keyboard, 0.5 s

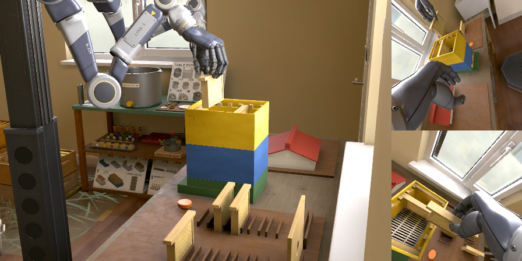R 43 211 1288, 8 100 4, 93 -6 -36, 15, tips 15 30 124, 21 60 126, 4 61 125, -12 60 121, -28 57 109. L -1 256 1706, 0 100 -1, -14 1 99, 33, tips 15 -23 125, 21 -71 125, 4 -71 125, -12 -71 121, -27 -73 109. Base. Camera 605, -1 28 96, 100 2 0

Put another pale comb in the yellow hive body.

R> d13 f8 w76 x15 L> x1
